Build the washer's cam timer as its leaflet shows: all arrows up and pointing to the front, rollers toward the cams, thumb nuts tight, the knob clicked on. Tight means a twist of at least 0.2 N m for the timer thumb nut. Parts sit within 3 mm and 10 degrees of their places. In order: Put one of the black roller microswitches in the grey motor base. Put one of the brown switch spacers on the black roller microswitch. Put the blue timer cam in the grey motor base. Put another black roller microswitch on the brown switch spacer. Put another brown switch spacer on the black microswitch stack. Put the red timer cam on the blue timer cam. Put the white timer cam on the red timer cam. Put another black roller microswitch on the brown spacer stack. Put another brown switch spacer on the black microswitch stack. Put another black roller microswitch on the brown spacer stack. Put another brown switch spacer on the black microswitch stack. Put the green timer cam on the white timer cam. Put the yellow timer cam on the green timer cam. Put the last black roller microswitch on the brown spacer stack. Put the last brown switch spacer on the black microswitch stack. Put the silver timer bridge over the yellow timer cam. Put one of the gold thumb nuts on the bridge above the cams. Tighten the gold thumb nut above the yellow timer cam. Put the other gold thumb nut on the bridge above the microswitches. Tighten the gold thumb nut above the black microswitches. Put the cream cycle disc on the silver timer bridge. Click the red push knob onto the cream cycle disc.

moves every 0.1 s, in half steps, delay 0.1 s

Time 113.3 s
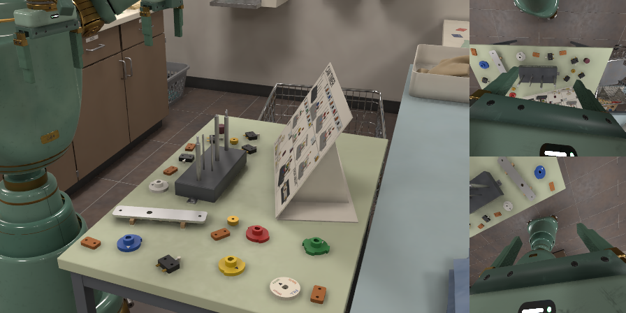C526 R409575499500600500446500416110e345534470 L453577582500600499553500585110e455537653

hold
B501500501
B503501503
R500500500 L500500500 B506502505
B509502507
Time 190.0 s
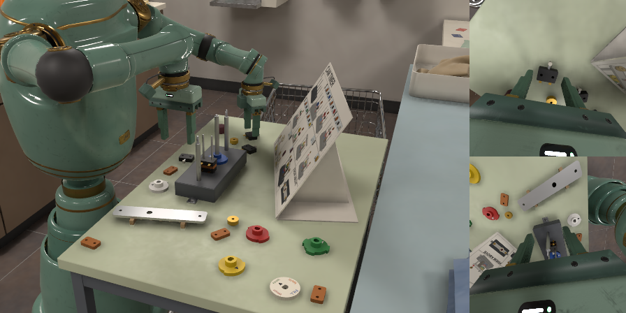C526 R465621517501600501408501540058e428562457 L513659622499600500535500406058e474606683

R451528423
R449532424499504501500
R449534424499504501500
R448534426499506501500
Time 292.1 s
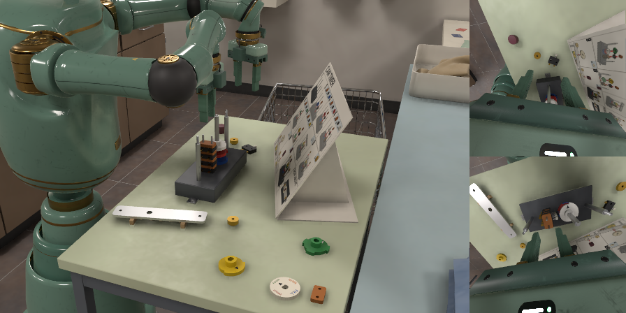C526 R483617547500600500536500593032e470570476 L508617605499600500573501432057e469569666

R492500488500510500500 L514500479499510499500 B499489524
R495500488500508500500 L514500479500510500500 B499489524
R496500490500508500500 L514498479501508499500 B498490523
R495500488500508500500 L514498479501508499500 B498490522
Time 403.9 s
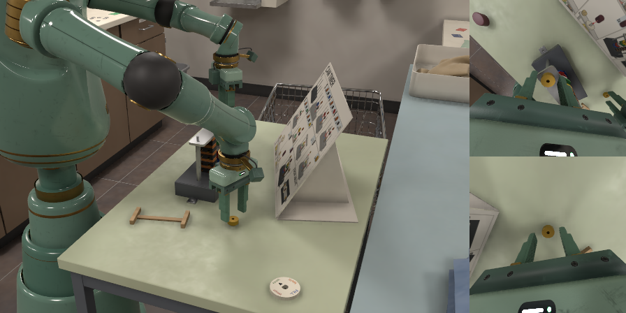C526 R499658499500600500431500427046e466562449 L494626578499600501544501410041e450568635

L499498499500438500500
L499500501500440500500
L499500501500440500500
L500498500500438500500
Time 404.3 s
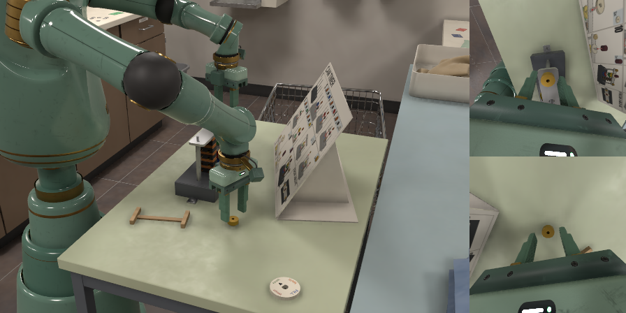C526 R499658499500600500431500427046e466562449 L494626578499600500579501439041e450566636

L499498499500438500500
L497498500500440500500
L499498501500440500500
L499500501500438500500
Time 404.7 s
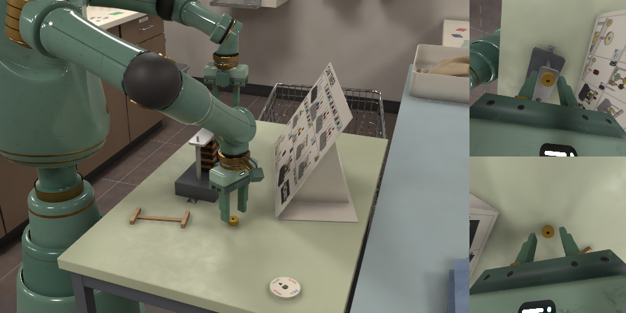C526 R499658499500600500431500427046e466562449 L494625578499600500598501481041e451563636

L500500500500438500500
L500498500500440500500
L499498499500452500500
L499500499500474500500
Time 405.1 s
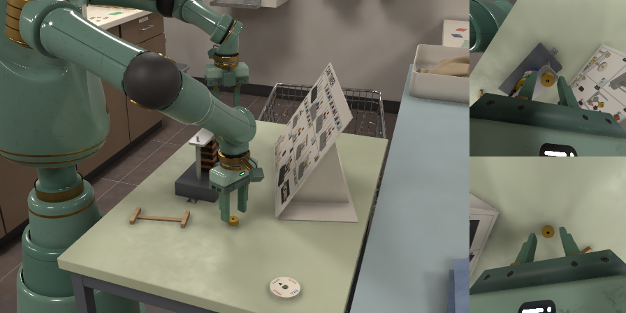C526 R499658499500600500431500427046e466562449 L494625578500600500596500526041e452560636

hold
hold
L499498501
hold
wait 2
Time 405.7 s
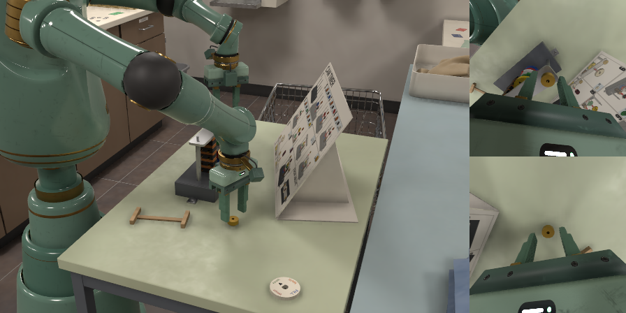C526 R499658499500600500431500427046e466562449 L494625578500600500594501533041e452560636

L500500500500500500493
hold
L500498500500500500493
hold
L499498501500500500493
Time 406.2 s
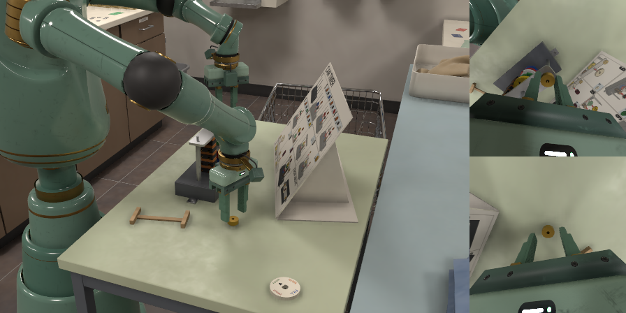C526 R499658499500600500431500427046e466562449 L494626578499600500594501533028e452560636

L497500500
hold
hold
L499500501500500500493
L500500500500500500504
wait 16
L499500501500516500500
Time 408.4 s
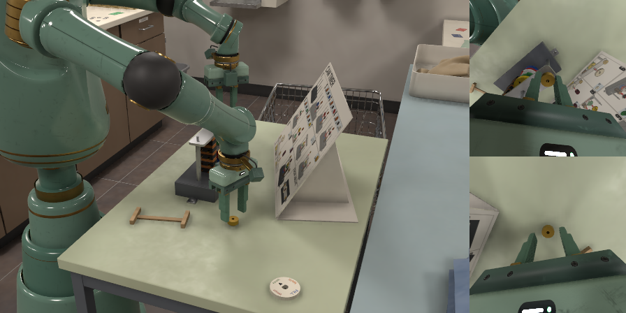C526 R499658499500600500431500427046e466562449 L494625578499600500594501533026e452560636

L499500501500546500500
L499500501500570500500
L500500500500578500500
L500500500500580500500
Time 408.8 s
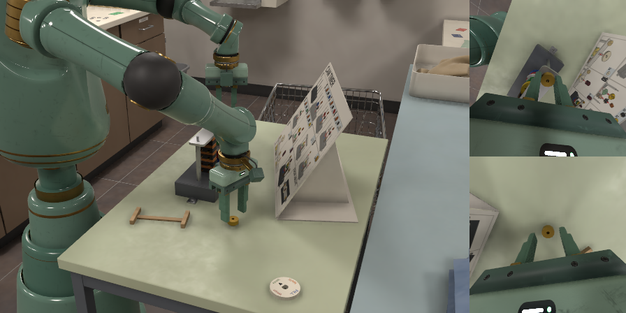C526 R499658499500600500431500427046e466562449 L494625578499600500600501496026e451562636

L500500500500580500500
L499500501500580500500
L499500501500580500500
L499500501500580500500
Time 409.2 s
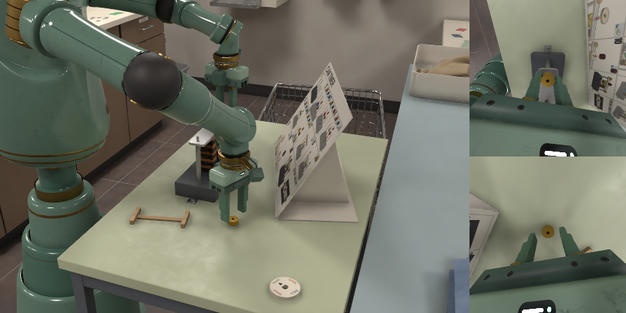C526 R499658499500600500431500427046e466562449 L494625578499600500580501440026e451565636

L500500500500580500500
L500500500500580500500
L500500500500578500500
L499500501500578500500
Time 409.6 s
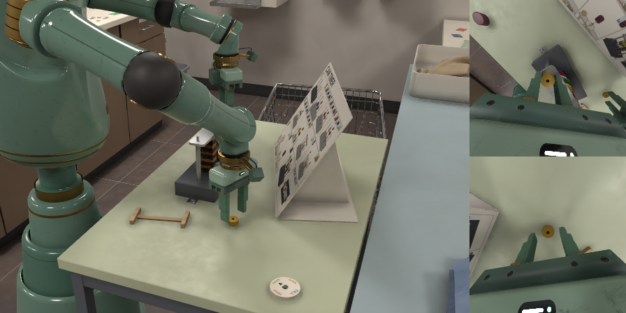C526 R499658499500600500431500427046e466562449 L494625578499600501532501405026e450568635

L499500501500580500500
L499500501500580500500
L499500499500580500500
L499500499500580500500
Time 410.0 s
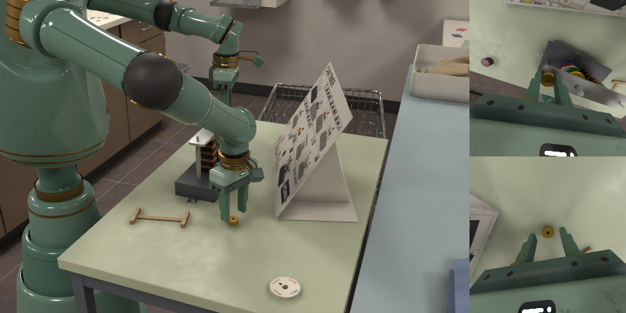C526 R499658499500600500431500427046e466562449 L494626578500600501474501404026e449571635

L499498499500580500500
L499498501500578500500
L499498501500580500500
L499500501500580500500
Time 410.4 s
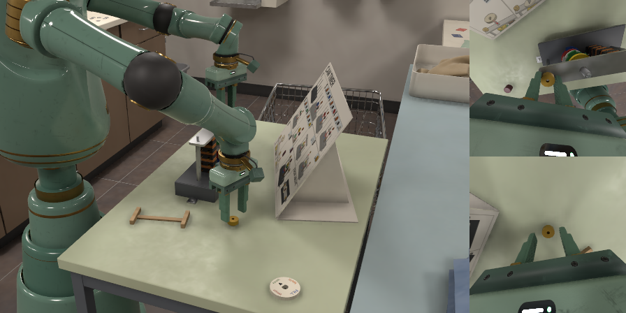C526 R499658499499600500431500427046e466562449 L494626578500600501424501435026e448573634

L499498499500564500500
L499498499500532500500
hold
hold
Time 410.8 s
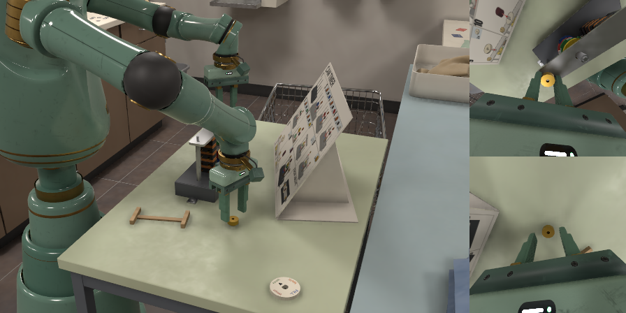C526 R499658499500600500431500427046e466562449 L494626578501600501405501467026e448575634

L499498499500500500515
hold
L499500501
hold
hold
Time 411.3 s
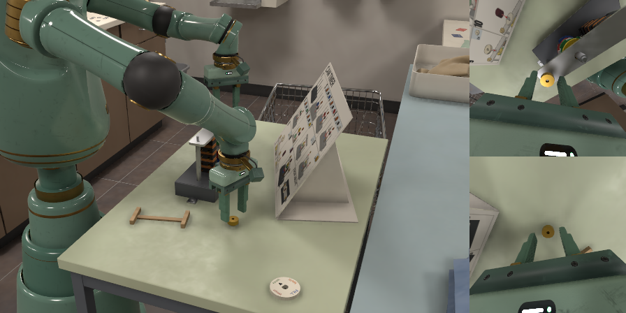C526 R499658499500600500431500427046e466562449 L494625578501600501405501467041e448575634

hold
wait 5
L500498500500488500500
L500498500500464500500
L500500500500446500500
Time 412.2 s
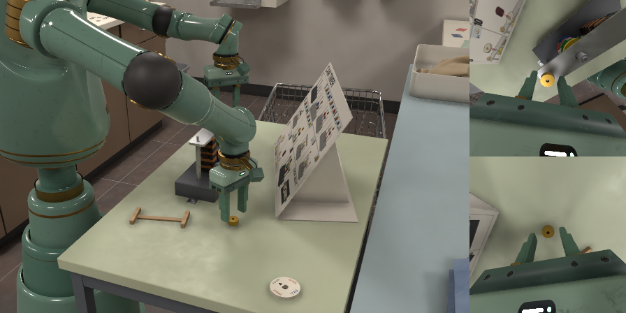C526 R499658499500600500431500427046e466562449 L494625578501600501407501464041e448575634

L500500500500438500500
L499498501500438500500
L497498500500438500500
L497498500500438500500
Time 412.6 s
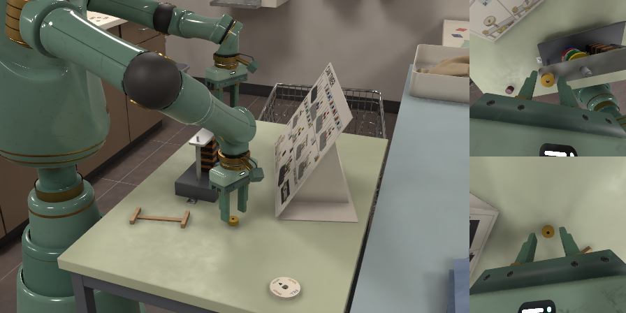C526 R499658499500600500431500427046e466562449 L494626578500600501430501428041e449573634

L500498500500440500500
L500500500500440500500
L500500500500440500500
L499500501500438500500
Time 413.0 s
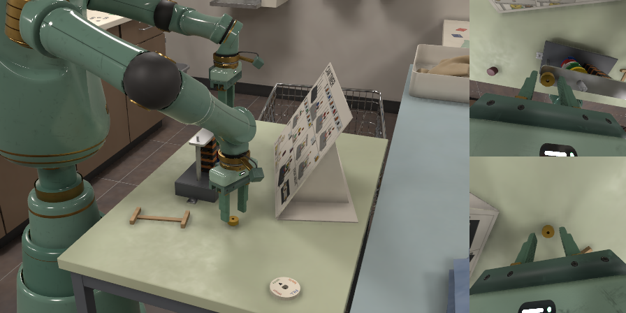C526 R499658499500600500431500427046e466562449 L494626578500600501470501405041e449571635

L499498501500438500500
L499498501500438500500
L499498499500438500500
L499498499500438500500
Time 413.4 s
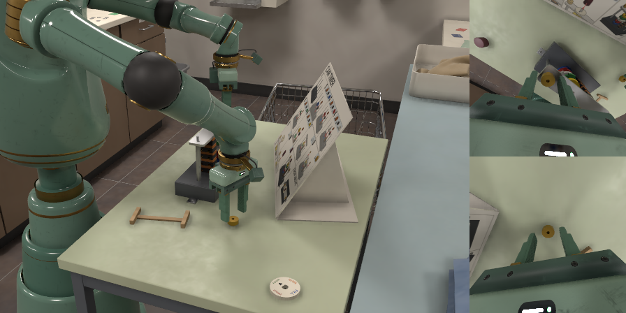C526 R499658499500600500431500427046e466562449 L494626578499600501516501401041e450568635

L500500500500440500500
L500500500500440500500
L500498500500438500500
L499498501501438499500
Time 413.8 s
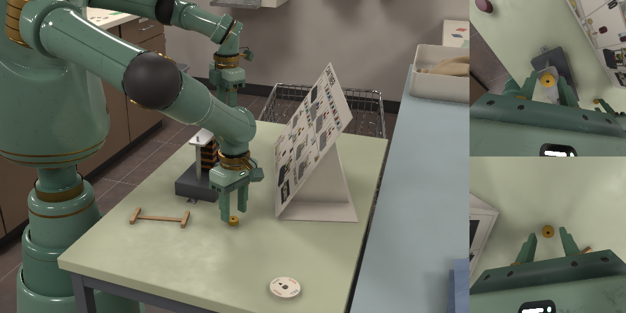C526 R499658499500600500431500427046e466562449 L494626578499600500558501419041e450566636

L497498500500440500500
L497500500500440500500
L500498500500438500500
L499498499500438500500
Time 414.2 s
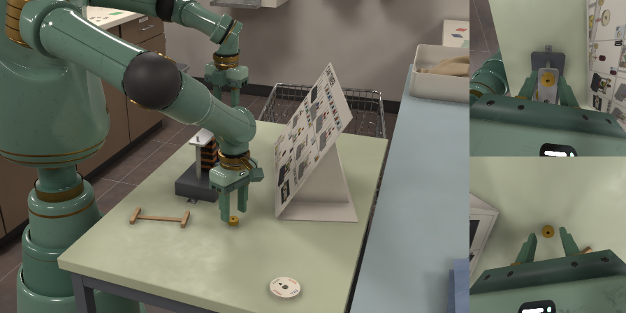C526 R499658499500600500431500427046e466562449 L494626578499600500589501454041e451564636

L499500499500440500500
L500500500500440500500
L500498500500438500500
L500498500500438500500
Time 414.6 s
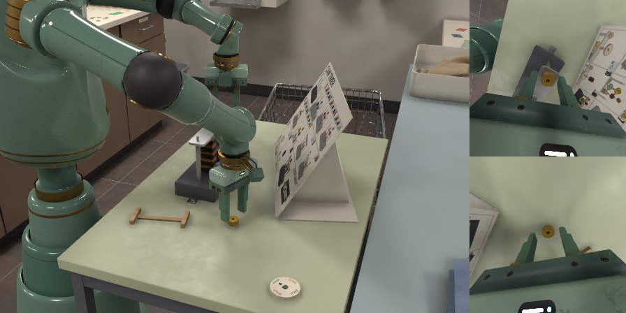C526 R499658499500600500431500427046e466562449 L494626578499600500600501498041e452561636

L497500500500450500500
L497498500500476500500
L499498501500494500500
hold
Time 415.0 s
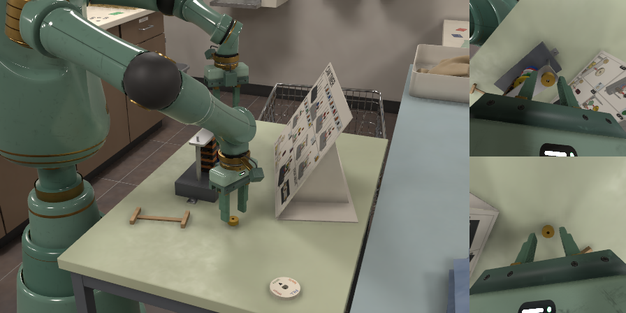C526 R499658499500600500431500427046e466562449 L494625578499600500595501532041e452559636

hold
hold
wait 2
L499500499500500500493
hold
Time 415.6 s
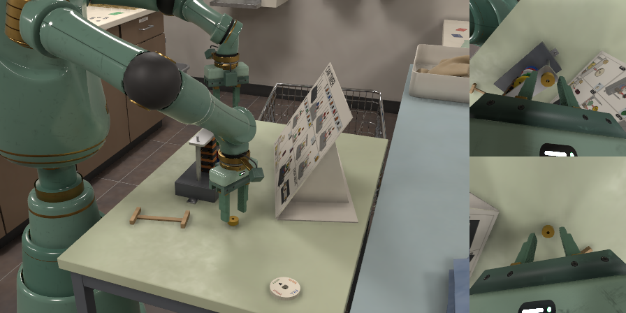C526 R499658499500600500431500427046e466562449 L494625578499600500595501533040e452559636

L500498500500500500493
hold
L499498501500500500493
hold
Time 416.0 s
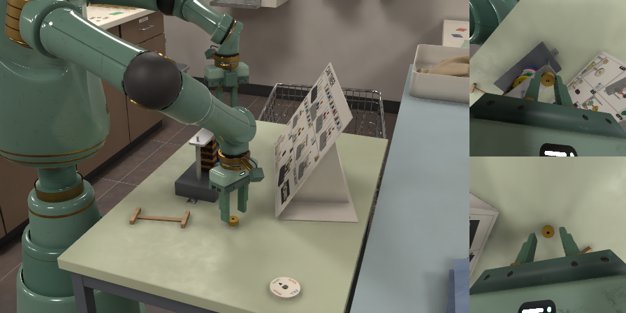C526 R499658499500600500431500427046e466562449 L494625578499600500595501533026e452559636

hold
hold
hold
hold
hold
hold
hold
L500500500
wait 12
L499500499500516500500
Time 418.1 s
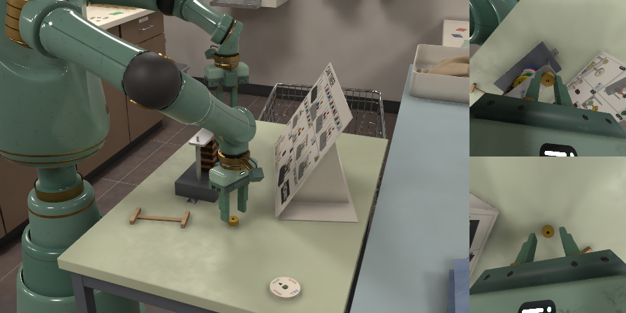C526 R499658499500600500431500427046e466562449 L494625578499600500595501533026e452559636

L499500499500546500500
L497500500500570500500
L497500500500578500500
L497500500499580501500
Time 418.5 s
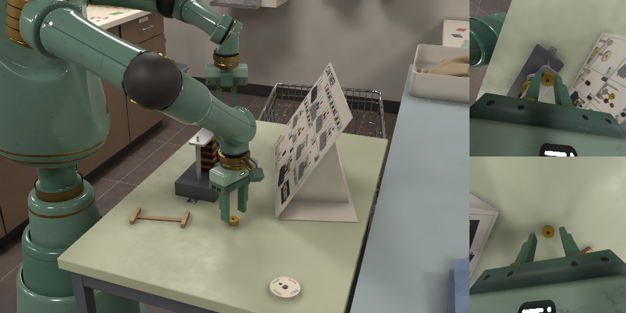C526 R499658499499600500431500427046e466562449 L494625578499600500600501496026e452561636

L500498500500580500500
L500498500500580500500
L500498500500580500500
L499498501500578500500
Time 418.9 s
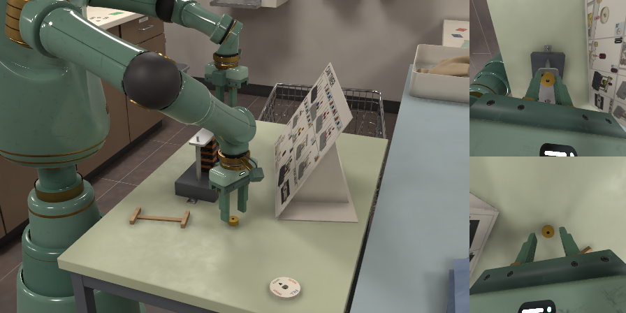C526 R499658499500600500431500427046e466562449 L494626578499600500580501440026e451564636

L499498501500578500500
L499498501500580500500
L500498500500580500500
L500498500500580500500
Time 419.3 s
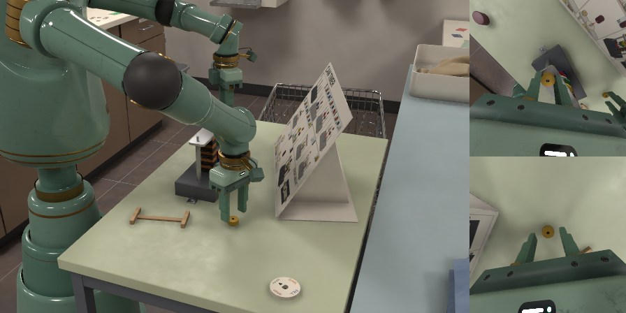C526 R499658499500600500431500427046e466562449 L494626578500600501532501405026e450567636

L500498500500578500500
L499498501500578500500
L499498501500580500500
L499498501500580500500
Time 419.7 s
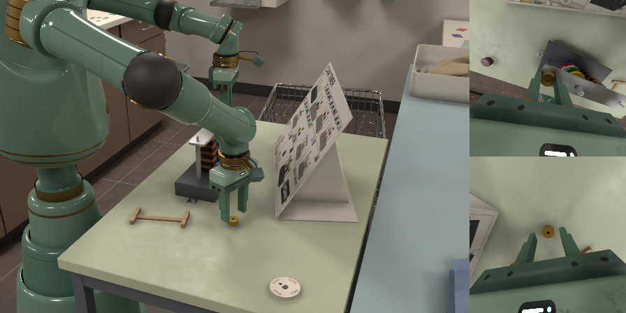C526 R499658499500600500431500427046e466562449 L494626578500600501474501404026e449570635

L500498500500580500500
L500498500500580500500
L500498500500578500500
L499498501500580500500
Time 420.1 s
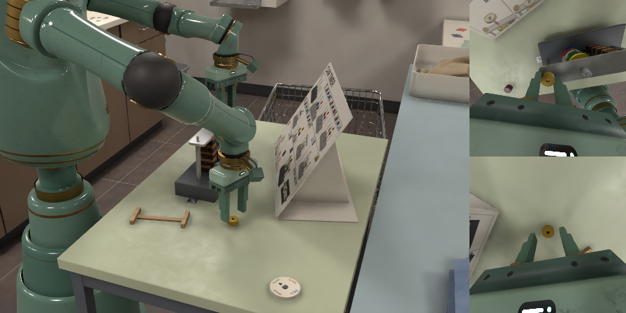C526 R499658499500600500431500427046e466562449 L494626578500600501424501435026e448573634

L499498501500564500500
L499498501500532500500
hold
hold
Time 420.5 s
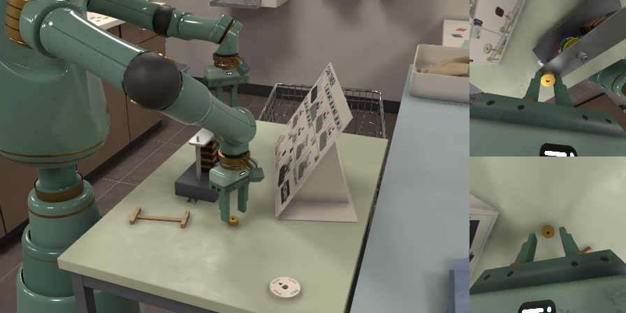C526 R499658499500600500431500427046e466562449 L494626578501600501405501467026e448575634

L499498501500500500515
hold
hold
L499500499
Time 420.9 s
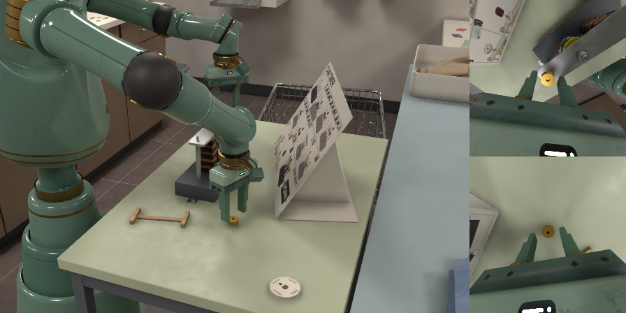C526 R499658499500600500431500427046e466562449 L494625578501600501405501468041e448575634

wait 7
L500500500500488500500
L500500500500464500500
L500498500500446500500
L499498501500438500500
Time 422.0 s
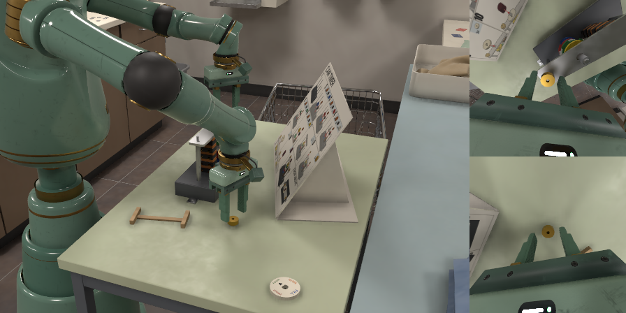C526 R499658499500600500431500427046e466562449 L494626578500600501410501456041e448574634

L499498501500438500500
L499500499500440500500
L499500499500440500500
L500498500500438500500
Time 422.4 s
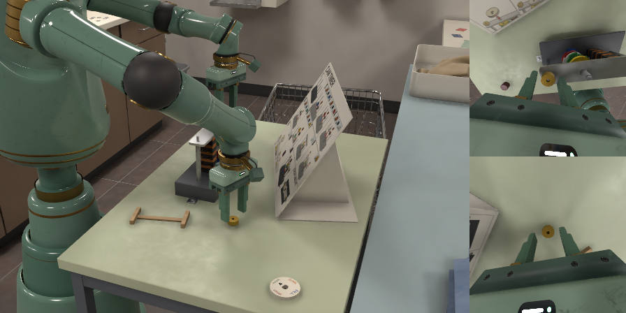C526 R499658499500600500431500427046e466562449 L494626578500600501439501421041e449572635

L499498501500438500500
L499500501500438500500
L500498500500440500500
L500498500500438500500
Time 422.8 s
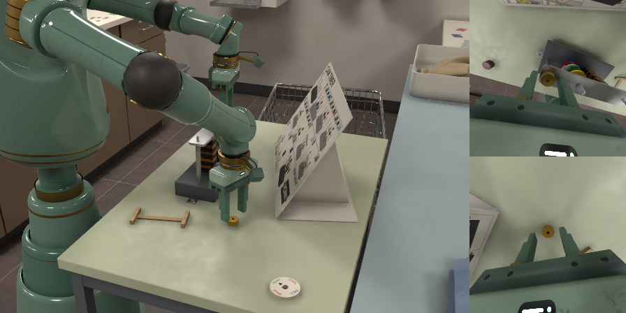C526 R499658499500600500431500427046e466562449 L494626578500600501481501402041e449570635

L500500500500438500500
L500498500500440500500
L499498499500440500500
L497498500501438499500
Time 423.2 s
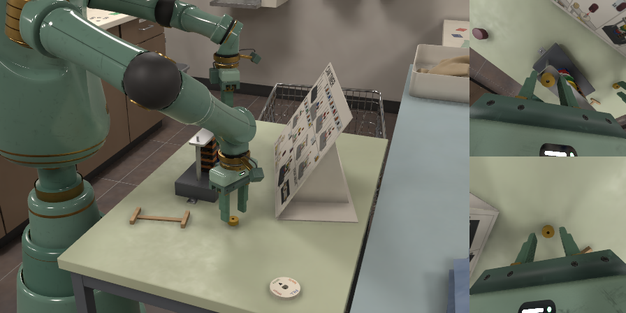C526 R499658499500600500431500427046e466562449 L494626578499600500527501404041e450568635

L497500500500438500500
L500500500500440500500
L500498500500440500500
L499498499500438500500
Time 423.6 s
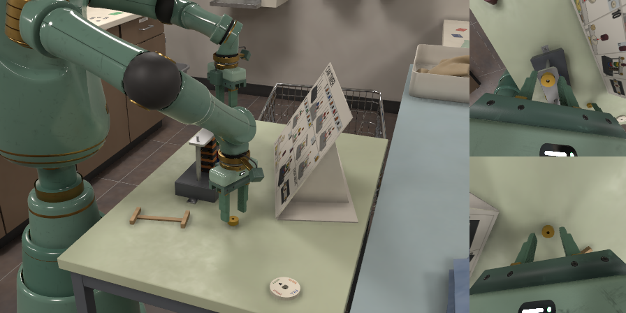C526 R499658499500600500431500427046e466562449 L494626578499600500568501426041e451565636

L497498500500438500500
L499498501500440500500
L499500501500440500500
L500500500500438500500
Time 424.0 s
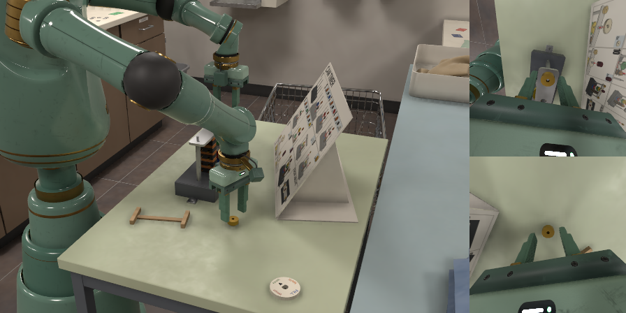C526 R499658499500600500431500427046e466562449 L494626578499600500593501464041e451563636

L500498500500438500500
L500498500500438500500
L499500499500440500500
L499500499500452500500
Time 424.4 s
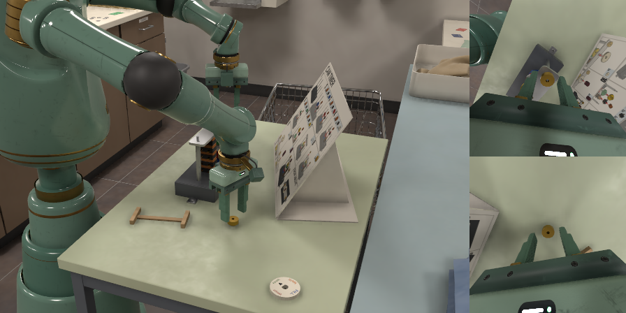C526 R499658499500600500431500427046e466562449 L494626578499600500599501511041e452560636

L499498499500474500500
L499498501
hold
hold
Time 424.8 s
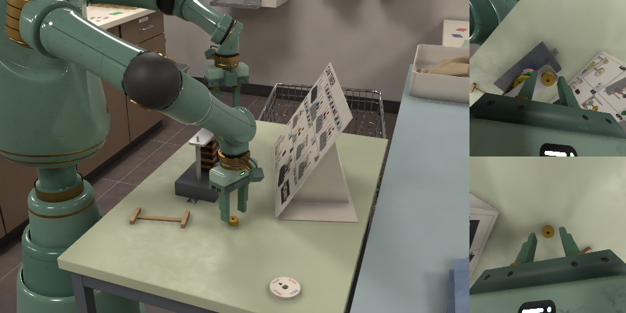C526 R499658499500600500431500427046e466562449 L494626578499600500594501533041e452559636

hold
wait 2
L499500501500500500493
hold
L499500499500500500493
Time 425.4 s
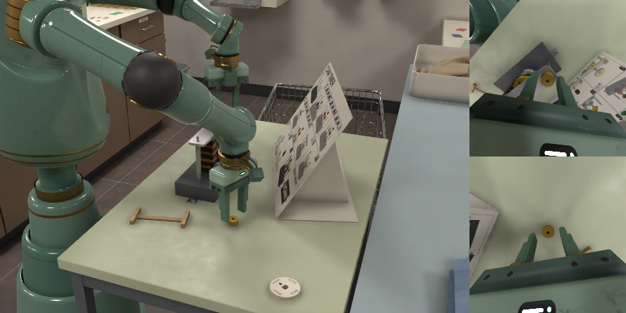C526 R499658499500600500431500427046e466562449 L494626578499600500595501533034e452559636

L499498499500500500493
L499498499500500500493
L499498501500500500493
hold
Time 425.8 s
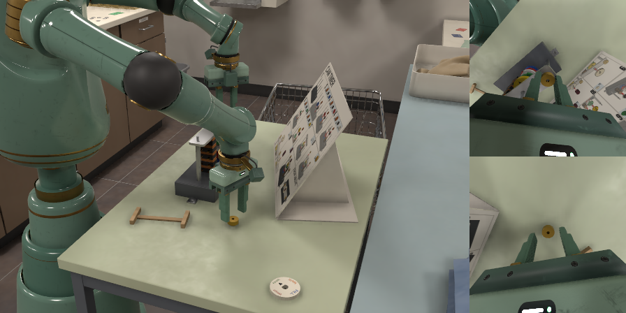C526 R499658499500600500431500427046e466562449 L494626578499600500595501533026e452559636

L499498501500500500493
L499498501500500500504
hold
hold
hold
hold
hold
hold
L500498500
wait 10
L500498500500516500500
L500500500500546500500
L500500500500570500500
